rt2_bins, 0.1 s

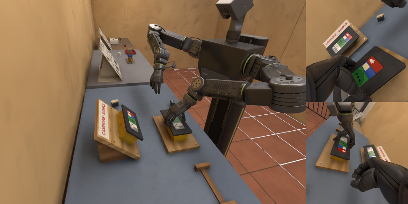R 415 -131 134, 0 0 -100, 73 68 0, 6, tips 13 30 104, 19 48 105, 5 48 105, -8 34 55, -18 33 50. L 449 67 73, -2 0 -100, -95 31 2, 81, tips 13 10 103, 18 -89 104, 3 -87 106, -11 -87 102, -23 -81 89. Base. Camera 888 514 539, -49 -71 -51, -84 54 4

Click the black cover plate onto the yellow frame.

0 128 128 128 128 128 128 237 128 128 128 128 128 128 128 128 128 128 128 128 128 128 128 127 129 127 128 128 128 32 128 128 128 128 128 128 128 128 128 128 128 128 128 128 128 128 128 128
